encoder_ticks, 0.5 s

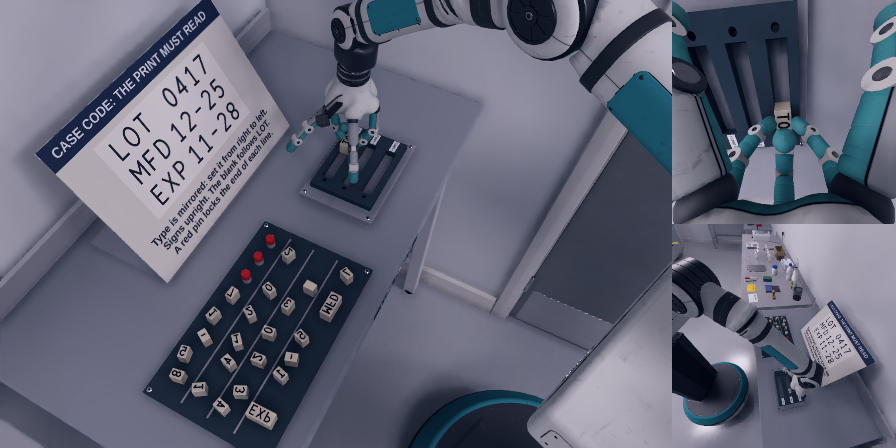R joints 6 69 61 6 51 28, 728 -53 39, -3 8 -100, 79 -61 -7, 88, tips 0 -119 127, 112 -36 129, 10 13 147, 13 -17 94, -15 -6 147. Torso joints 855. Base. Camera 194 454 849, 41 -37 -83, -66 -75 0
2120,2835,2747,2116,2632,2363,88,0,-119,127,112,-36,129,10,13,147,13,-17,94,-15,-6,147,855,0,0,2048

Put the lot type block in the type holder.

2120,2842,2742,2116,2631,2363,73,0,-119,127,112,-37,129,4,8,143,13,-17,94,-9,-2,143,855,0,0,2048
